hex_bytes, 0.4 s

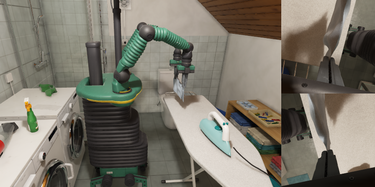R 306 428 1193, 0 100 0, 100 0 7, 2. L 292 438 1416, 0 100 -6, -100 0 -7, 2. Base. Camera 1524, 0 38 92, 100 0 0

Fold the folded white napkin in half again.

80171C8818167C8A73FCD84B6BF8927EB7C9A8FF5A800800800
